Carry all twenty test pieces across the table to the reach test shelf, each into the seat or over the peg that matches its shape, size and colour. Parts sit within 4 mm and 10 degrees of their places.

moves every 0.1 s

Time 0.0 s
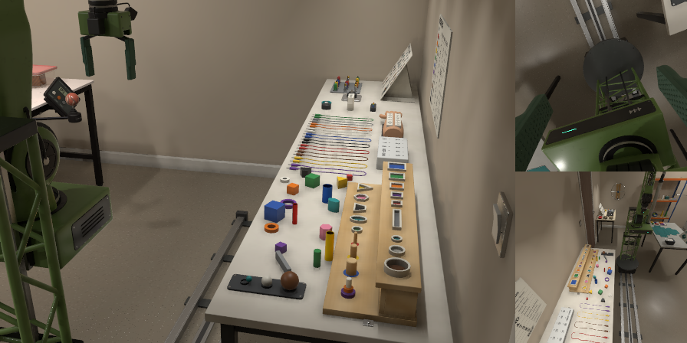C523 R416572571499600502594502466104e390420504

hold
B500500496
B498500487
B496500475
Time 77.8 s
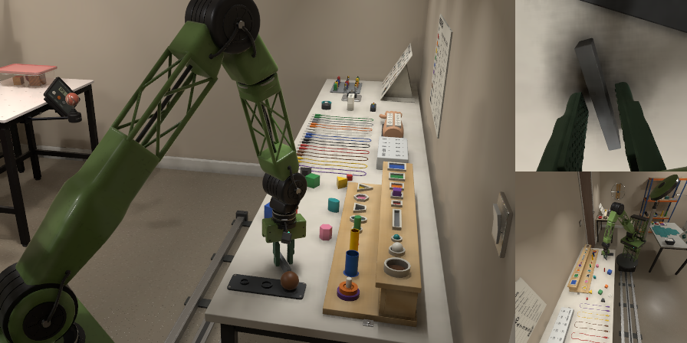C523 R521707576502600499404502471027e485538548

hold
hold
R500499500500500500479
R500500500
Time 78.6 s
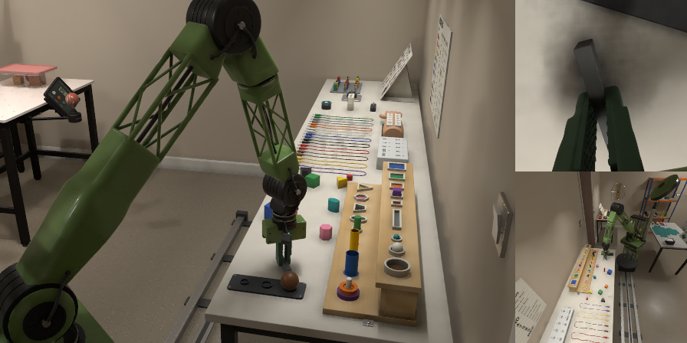C523 R521707576502600499404502471011e485538548

hold
hold
R500492500
R501482500
R509470501500502500500
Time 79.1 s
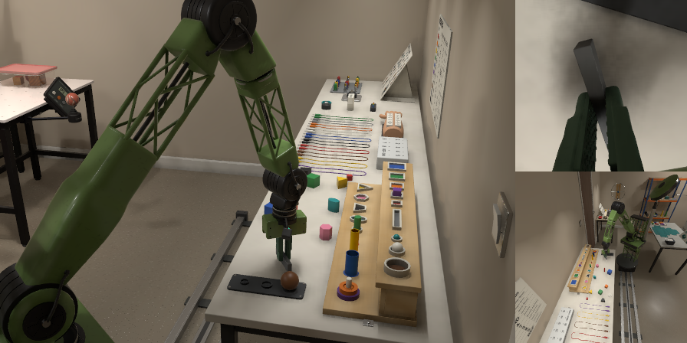C523 R521702576502600499404502472011e483536546

R520462504500504500500
R531461507500507500500
R539467510500509500500
R545475510499510500500
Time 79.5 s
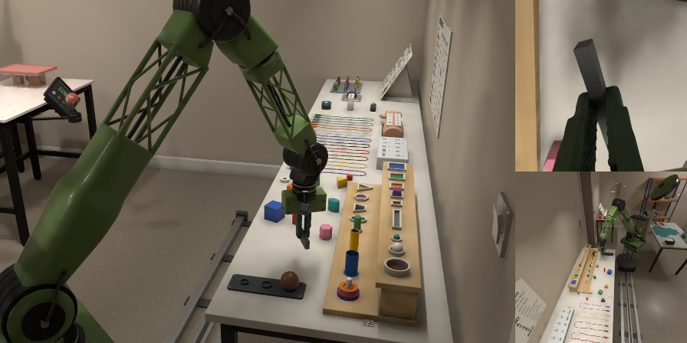C523 R536686579502600499402502483011e480530540

R548478511500510500500
R550482511500510500500
R551484510500510500500
R551486511500510499500
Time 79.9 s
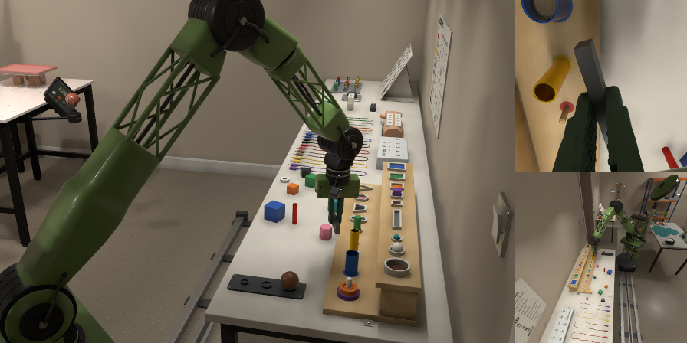C523 R559678584501600498400501498011e487535538

R551487511500510499500
R551487511500510499500
R551488511500510499500
R551489511500510499500
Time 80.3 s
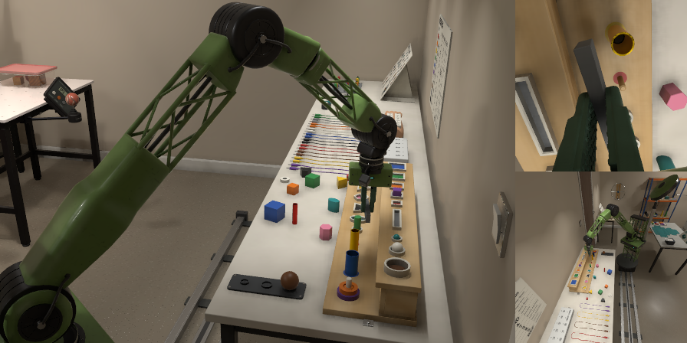C523 R581672589501600498401502514011e498543540

R551491510501509500500
R545497508501506500500
R536502506500504499500
R522507504
